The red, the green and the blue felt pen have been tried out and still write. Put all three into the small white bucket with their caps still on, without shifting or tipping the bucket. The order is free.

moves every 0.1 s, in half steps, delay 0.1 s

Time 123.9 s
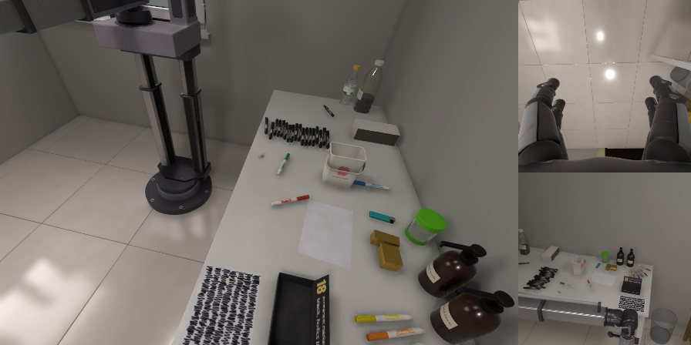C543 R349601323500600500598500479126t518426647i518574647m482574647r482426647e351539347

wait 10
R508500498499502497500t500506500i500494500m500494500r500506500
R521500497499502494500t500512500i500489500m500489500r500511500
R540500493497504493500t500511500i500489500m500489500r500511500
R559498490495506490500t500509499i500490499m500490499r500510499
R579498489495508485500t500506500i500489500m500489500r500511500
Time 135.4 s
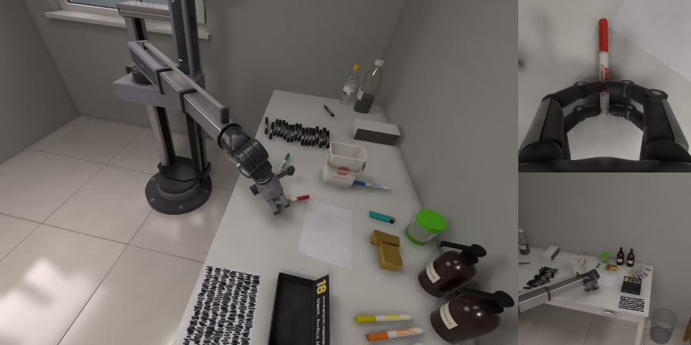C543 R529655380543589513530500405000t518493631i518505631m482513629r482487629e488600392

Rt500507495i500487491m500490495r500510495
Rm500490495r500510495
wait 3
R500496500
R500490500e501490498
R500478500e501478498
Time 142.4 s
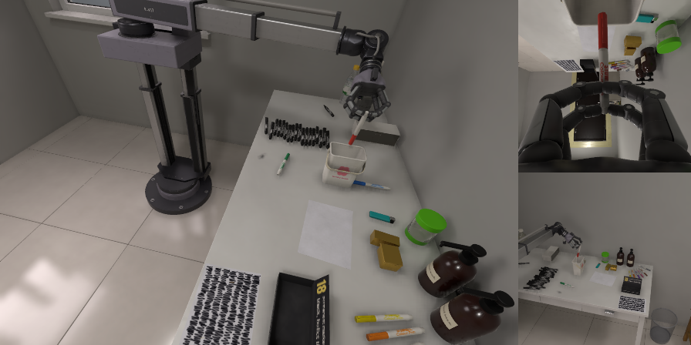C543 R584587407484560422598500480000t518493630i518503630m482511629r482488629e571550465

hold
hold
R500506500
R500516500e500518500
R500532500e500532500
R500546500e498540499
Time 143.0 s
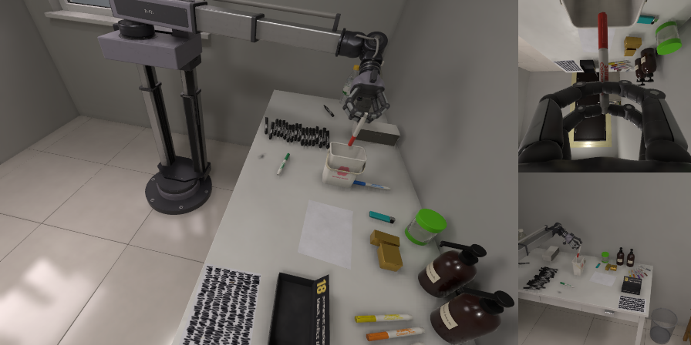C543 R584590407484560422598500480000t518493630i518503630m482511629r482488629e571552465

R500556500e498546496
R500558500e498546496
R500554500e499544497
R500552500e498544499
R500552500e498544499
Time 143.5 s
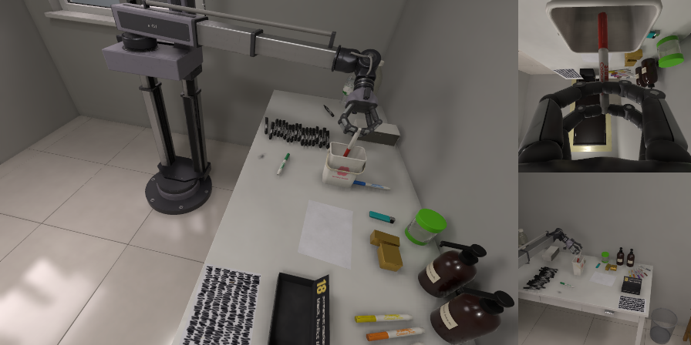C543 R584604407484562423598500480000t518493630i518503630m482511629r482488629e571566464

R500552500e498546499
R500552500e498546499
R500552500e498544499
R500548500e500544500
R500540500e500544504
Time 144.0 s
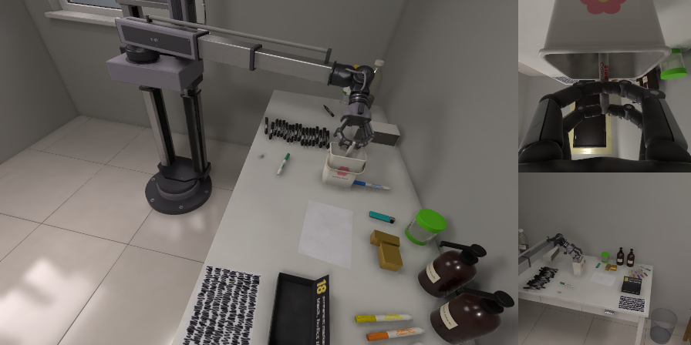C543 R584617407484562423598500480000t518493630i518503630m482511629r482488629e571579464

R500528500e500534504
hold
hold
hold
hold
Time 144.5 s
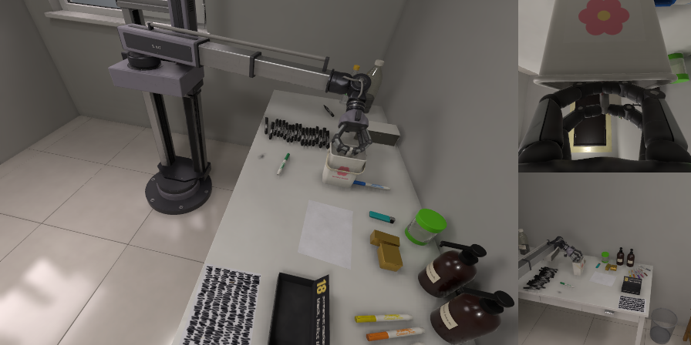C543 R584620407484560422598500480000t518493630i518503630m482511629r482488629e571583465

hold
Rt500505496i500492494m500492495r500508495
Rt500498499i500502498m500498498r500502498
Rt500492501i500512501m500505501r500496501
Rt500491501i500514501m500506501r500494501
Ri500511502m500507502r500494502
Rm500503501r500497501
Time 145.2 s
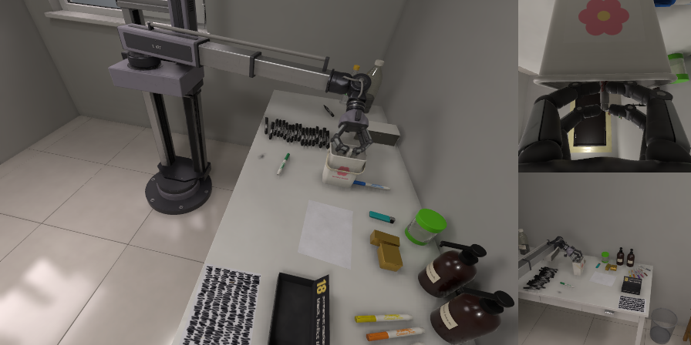C543 R584620407484560422598500480010t518486630i518512630m482515630r482485630e571583465

hold
hold
hold
hold
hold
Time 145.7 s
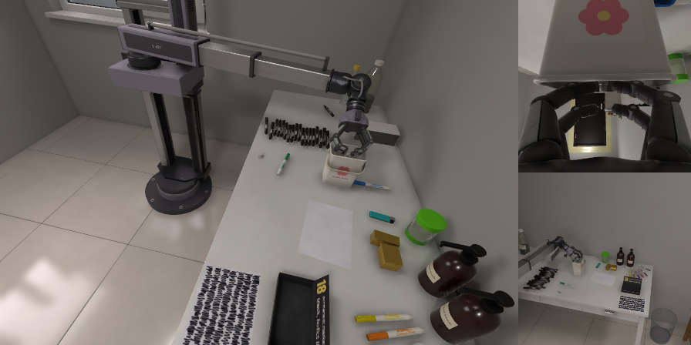C543 R584620407484560422598500480018t518483630i518517631m482518631r482483631e571583465

hold
hold
R500498500
R500488500e500488500
R502470501e500470500
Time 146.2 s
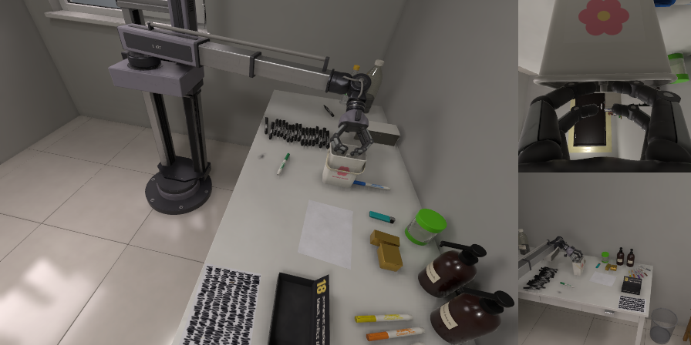C543 R584620407484560422598500480018t518483630i518517631m482518631r482483631e571582465

R500456500e500456500
R500454500e500456500
R500464500e497464501
R500480500e499480502
hold
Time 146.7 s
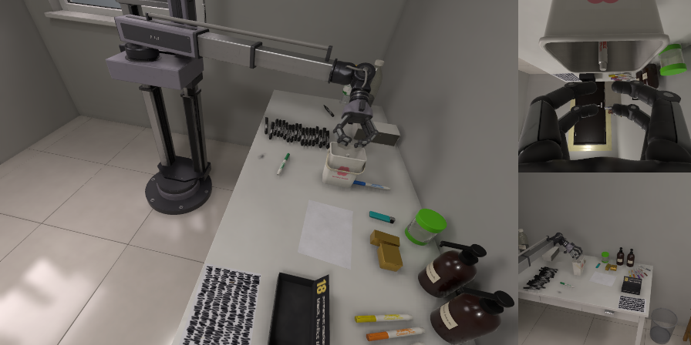C543 R584611407484560422598500480018t518483630i518517631m482518631r482483631e572574465

hold
hold
hold
R492500505t500496500i500505500m500504500r500496500
R481502511
R462506523503502499500t500496500
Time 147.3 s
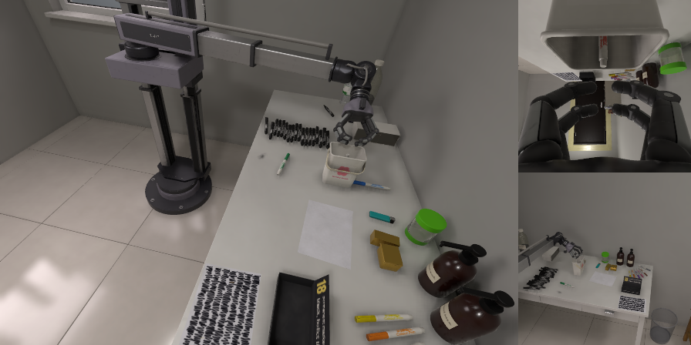C543 R583610407484560422598500480022t518481630i518519631m482519631r482481631e570573466

R443510533506502499500r500498500
R423512546508504498500
R408514555509506496500
R395518568511508498500
R390520572514508497500
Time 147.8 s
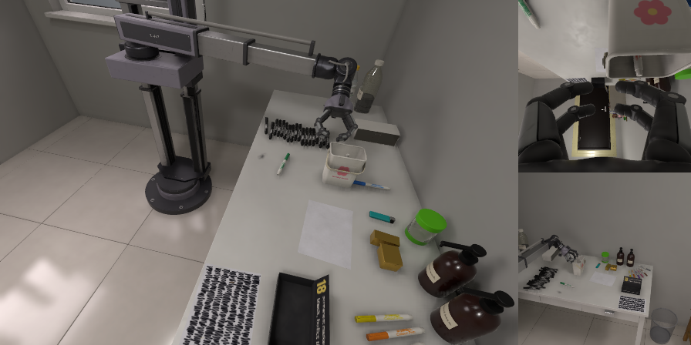C543 R567613417483565426597500477028t518478630i518522631m482522631r482478631e555573472

R394520572514510497500
R405520567514510497500
R426520560514512497500
R453520548512514496500
R482516531510512495500
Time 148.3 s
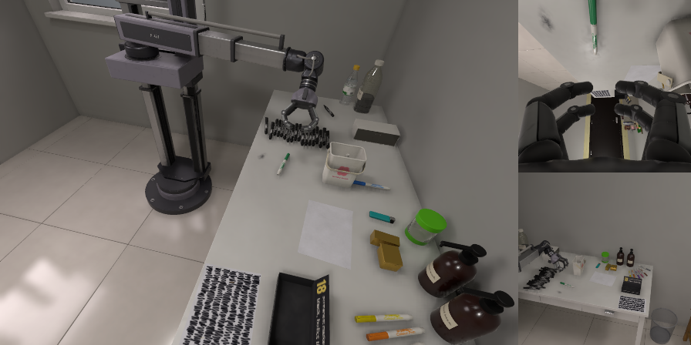C543 R541618435479573435595500469028t518478630i518522631m482522631r482478631e531573484

R503510514507508497500
R508504505
R503502502502502501500
R500502500
hold
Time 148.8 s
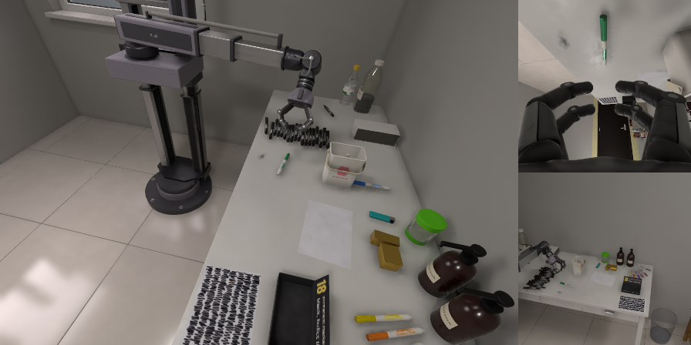C543 R540620439476577441593500463028t518478630i518522631m482522631r482478631e531573485

hold
R500508500e500508500
R500522500e500522500
R500538500e500536500
R500550500e498544496
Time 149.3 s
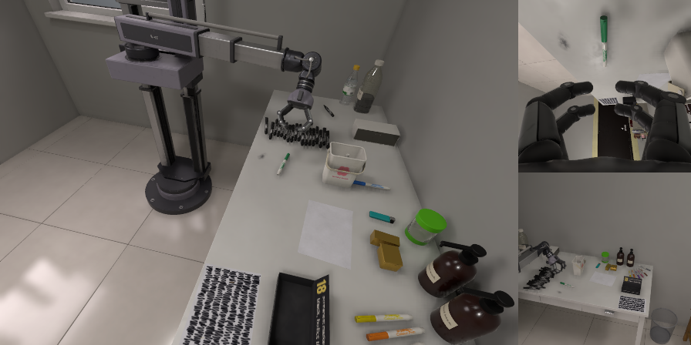C543 R540623439476577441593500463028t518478630i518522631m482522631r482478631e531577485

R500560500e497546493
R500558500e497546493
R500556500e499546497
R500554500e499546497
R500552500e500544500
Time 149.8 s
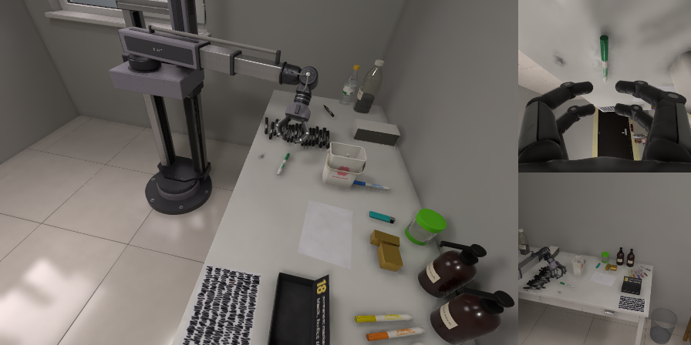C543 R540636439477578442593500463028t518478630i518522631m482522631r482478631e531587484

R500552500e500544500
R500550500e500544500
R500542500e502546504
R500526500e502530504
hold
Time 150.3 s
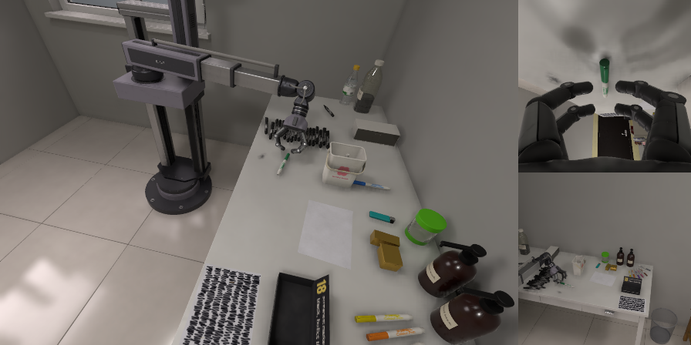C543 R540647439476577441593500463028t518478630i518522631m482522631r482478631e531600485

hold
R502502501504500498500
R502508501507500497500
R502514501512500496500
R502520501516500494500
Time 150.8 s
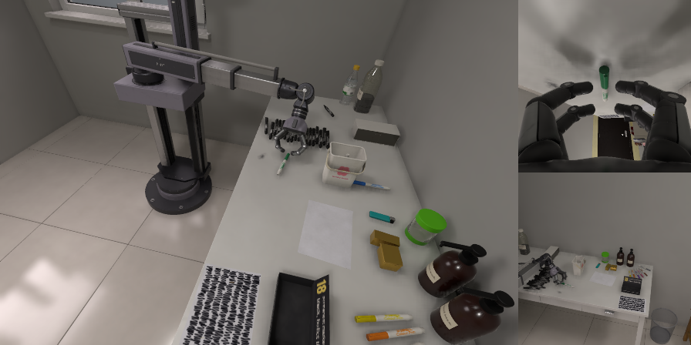C543 R540650439477579443593500463028t518478630i518522631m482522631r482478631e531601483

R502520501514500493500
R500516500513500494500
R501512498509500496500
hold
R500504500503500499500
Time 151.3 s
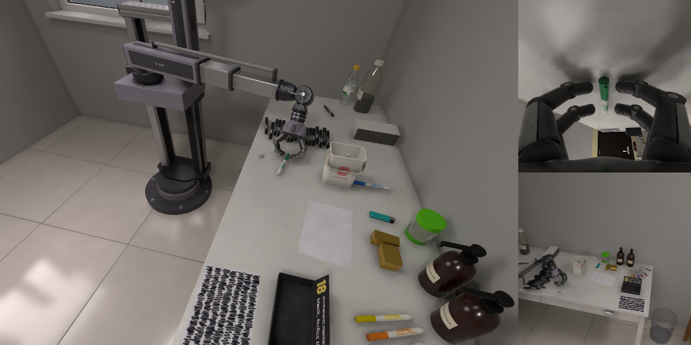C543 R540654440481586452593500463028t518478630i518522631m482522631r482478631e529601479

hold
hold
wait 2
Rt500504500i500497500m500497500r500503500
Rt500506500i500495500m500495500r500505500
Rm500495500r500505500
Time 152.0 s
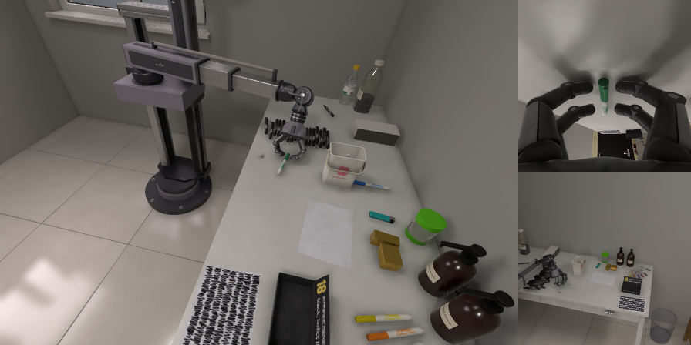C543 R540654440481586453593500463025t518480630i518521630m482520631r482479631e529601479

Rt500503500i500495500m500495500r500505500
Rt500502500i500495500m500495500r500505500
Rt500502500i500495500m500495500r500505500
Rt500503500i500495500m500495500r500505500
Rt500503500i500495500m500495500r500505500
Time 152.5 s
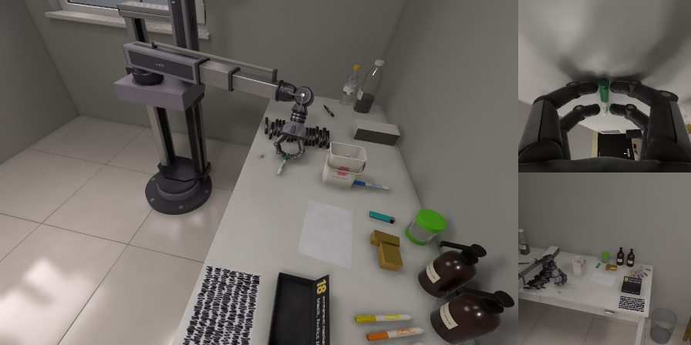C543 R540654440481586453593500463012t518485630i518513630m482513631r482487631e529601479

Rt500499500i500501500m500495500r500505500
Rt500498500i500501500m500495500r500505500
Rm500495500r500505500
Rt500503499i500496498m500498498r500502498
Rt500507497i500491496m500494495r500506495
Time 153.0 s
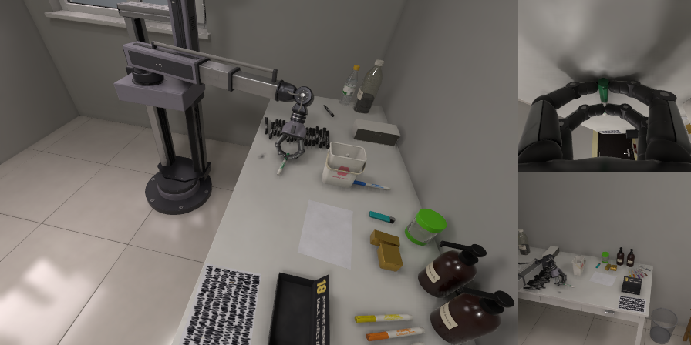C543 R540654440481586453593500463013t518484631i518513631m482507631r482493631e529601479

Rt500510495i500486492m500489491r500511491
Rt500507496i500489494m500491494r500509494
Rt500504498i500493497m500495498r500505498
Rt500503499i500494498m500497499r500503499
Rm500497498r500503498
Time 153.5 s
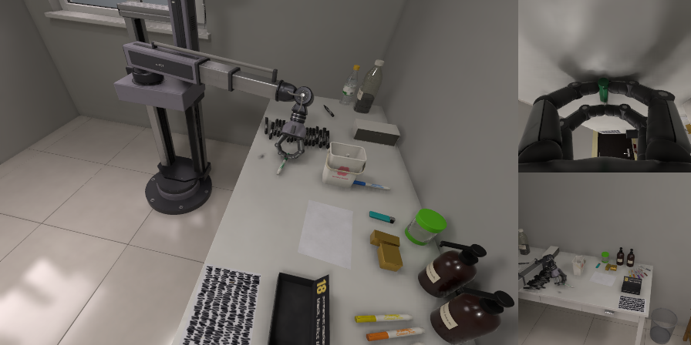C543 R540654440481586453593500463009t518487630i518512630m482506629r482494629e529601479

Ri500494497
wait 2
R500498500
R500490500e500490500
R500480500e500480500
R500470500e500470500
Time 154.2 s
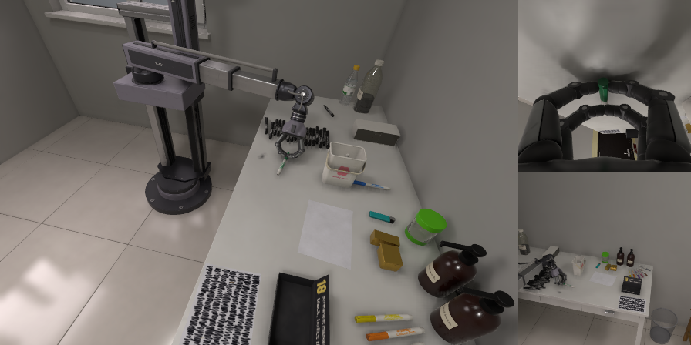C543 R540652440481586453593500463009t518487630i518512630m482506629r482494629e529599479

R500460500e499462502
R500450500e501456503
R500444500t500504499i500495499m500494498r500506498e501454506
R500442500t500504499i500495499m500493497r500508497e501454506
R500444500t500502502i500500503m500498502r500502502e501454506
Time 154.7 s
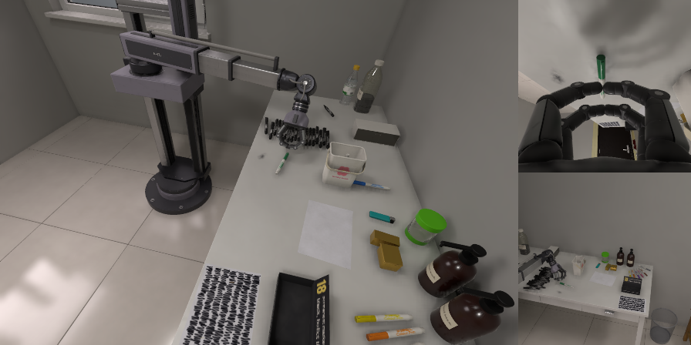C543 R540640440481586452593500463000t518491629i518505628m482506630r482494630e529588479

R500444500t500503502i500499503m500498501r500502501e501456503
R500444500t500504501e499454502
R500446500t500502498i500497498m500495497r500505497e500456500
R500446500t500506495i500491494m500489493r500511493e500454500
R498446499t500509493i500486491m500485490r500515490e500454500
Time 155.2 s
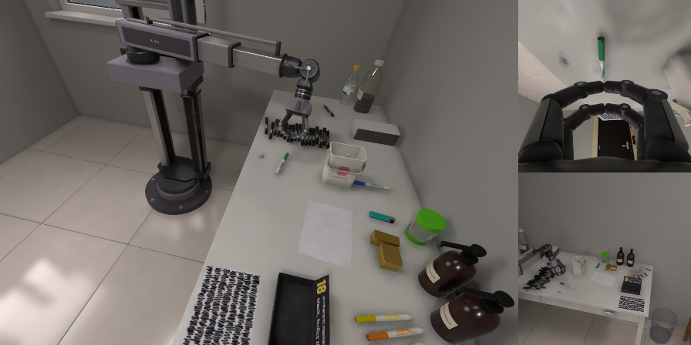C543 R540628440480585452593500463000t518493630i518505630m482506631r482494631e530575480

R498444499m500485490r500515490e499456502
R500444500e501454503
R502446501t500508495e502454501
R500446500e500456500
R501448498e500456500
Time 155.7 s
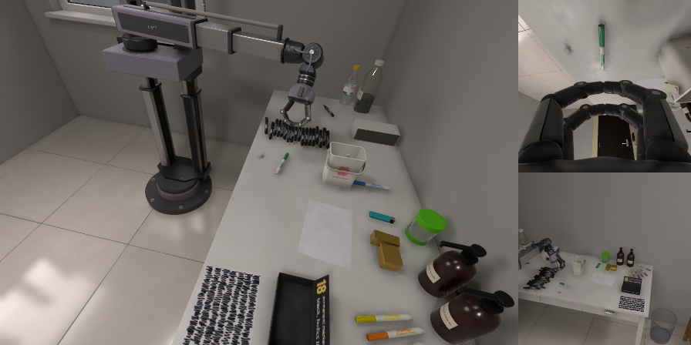C543 R540615440480585452593500463000t518494630i518504630m482506631r482494631e530563480

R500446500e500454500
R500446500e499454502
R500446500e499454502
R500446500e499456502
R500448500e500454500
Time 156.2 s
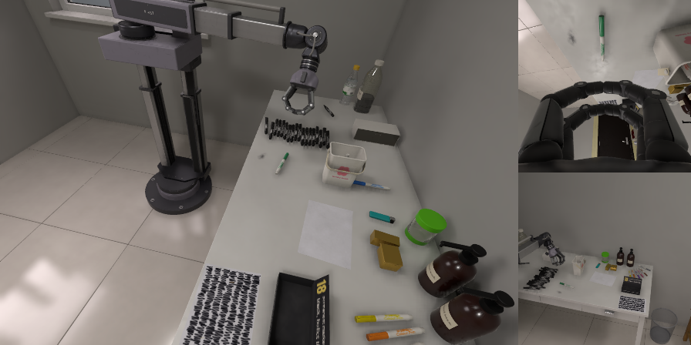C543 R540603440480586452593500463000t518494630i518504630m482506631r482494631e530550480

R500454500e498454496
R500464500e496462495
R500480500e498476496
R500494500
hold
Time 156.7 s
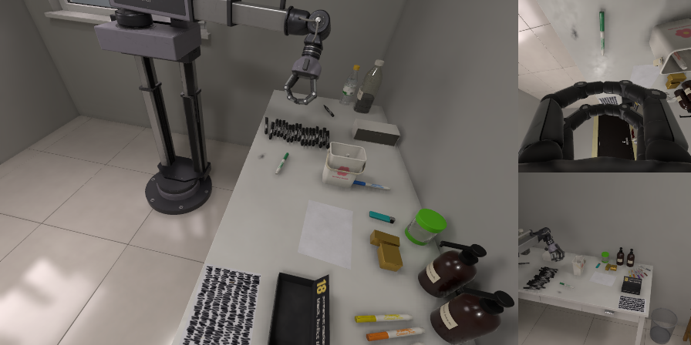C543 R540595440481586453593500463000t518494630i518504630m482506631r482494631e529542479

hold
hold
R499494502497500501500m500486491r500515491
R499490502491502504500t500503497i500495495m500492494r500508494
R498482503484502506500t500493500i500508499m500506498r500494498
R497478505481502507500t500486501i500516501m500515500r500485500
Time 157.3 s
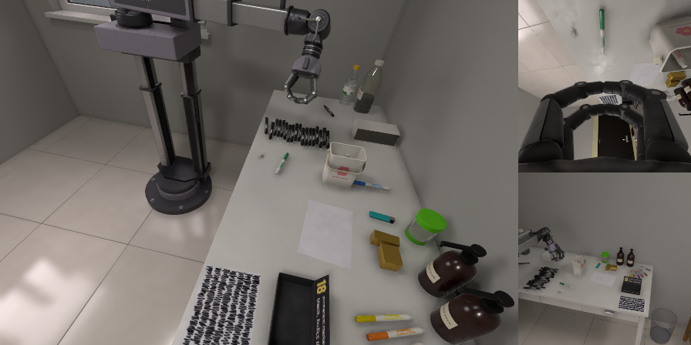C543 R540594440479584450593500462000t518493630i518505629m482506631r482494631e530543482

R495478504484502506500t500486502i500516502m500516501r500484501
R496482502490502505500t500491500
Rt500497500r500495500
Ri500502500
R500500500
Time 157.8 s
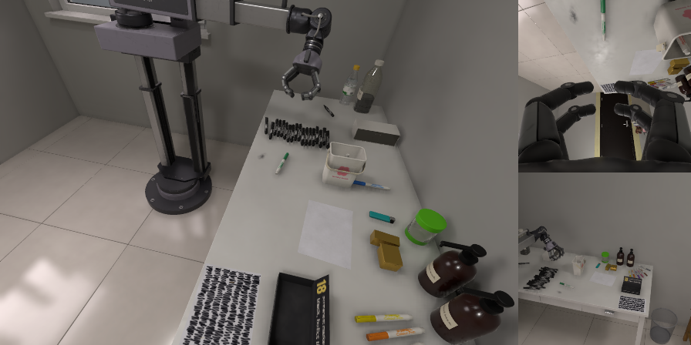C543 R539590440475578442592500461026t518478631i518521631m482521631r482479631e531542486

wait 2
R500504500e502506501
R500514500e500516500
R500526500e500526500
R500536500e500536500
R500544500e500540500
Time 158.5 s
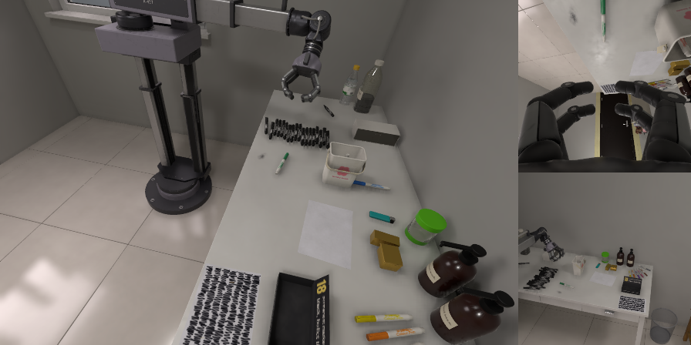C543 R539593440475577442592500461027t518478631i518522631m482522631r482478630e531545486

R500552500e499546497
R500556500e499546494
R500554500497500501500e498544496
R500554500e499546497
R500552500e501544498
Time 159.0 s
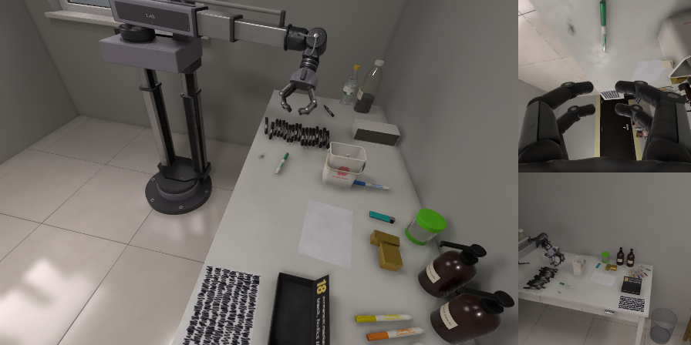C543 R539606440476578443592500461027t518478631i518522631m482522631r482478630e531559485

R500556500e499546497
R500554500e499546497
R500554500e501546498
R500554500e501546498
R500554500e501546498
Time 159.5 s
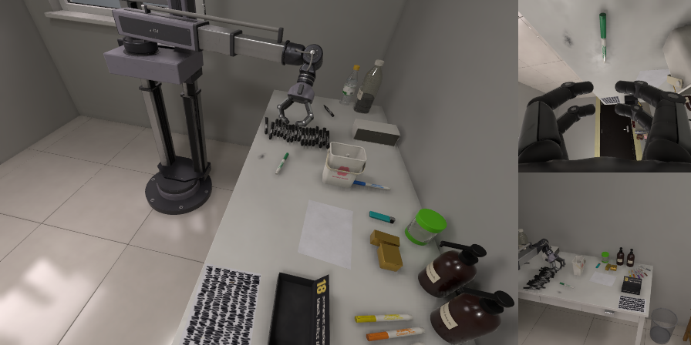C543 R539619440476578443592500461027t518478631i518522631m482522631r482478630e531572485

R500552500e501546498
R500554500e501544498
R500552500e501546498
R500552500e501544498
R500556500e501546498
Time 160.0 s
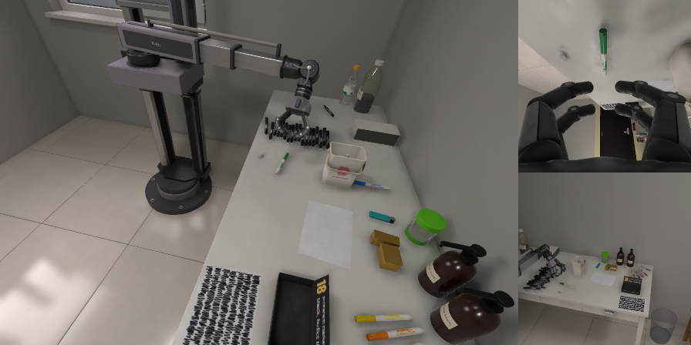C543 R539630440476578443592500461027t518478631i518522631m482522631r482478630e531582485

R500554500e501546498
R500554500e501546498
R502552501e501544498
R500548500e502544501
R500540500e504546505
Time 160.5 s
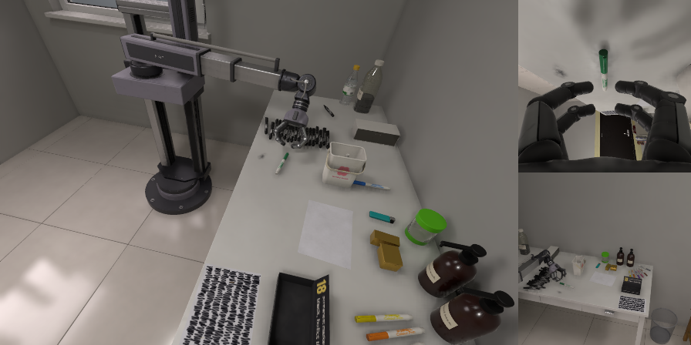C543 R539642440476578443592500461027t518478631i518522631m482522631r482478630e531594485

R500528500e502532504
R500516500e502516501
R500504500
hold
hold
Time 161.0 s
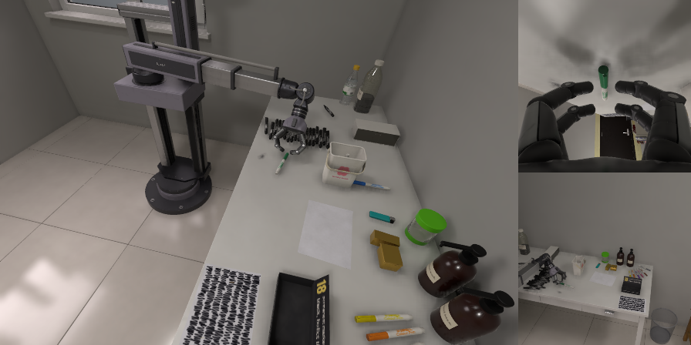C543 R539649440475577441592500461027t518478631i518522631m482522631r482478630e531601486

hold
R500504500503500499500
R500508500507500497500
R500516500510500495500
R498520499516500494500
R498520499516500494500
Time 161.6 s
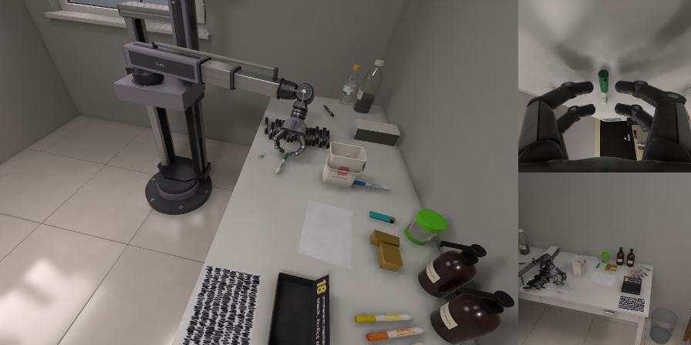C543 R539652440477582447592500461027t518478631i518522631m482522631r482478630e530601483

R500516500514500493500
R500512500510500495500
R499508497507500497500
hold
R500502500
